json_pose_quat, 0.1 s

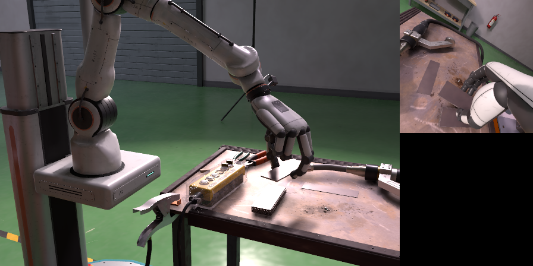R 650 56 92, 0 1 -100, 94 -34 0, 44, tips 21 33 176, 34 98 178, 9 99 178, -14 61 80, -31 59 73. Camera 899 -951 486, -43 86 -28, 90 44 -1
{"arm": {"position": [0.650, 0.056, 0.092], "rotation": [0.006, -0.818, -0.575, -0.004], "gripper": 0.044, "thumb": [0.021, 0.033, 0.176], "index": [0.034, 0.098, 0.178], "middle": [0.009, 0.099, 0.178], "ring": [-0.014, 0.061, 0.080], "little": [-0.031, 0.059, 0.073]}}

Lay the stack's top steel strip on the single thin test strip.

{"arm": {"position": [0.664, 0.071, 0.094], "rotation": [0.003, -0.861, -0.509, -0.004], "gripper": 0.030, "thumb": [0.023, 0.055, 0.171], "index": [0.033, 0.086, 0.175], "middle": [0.009, 0.090, 0.174], "ring": [-0.014, 0.061, 0.079], "little": [-0.030, 0.059, 0.073]}}
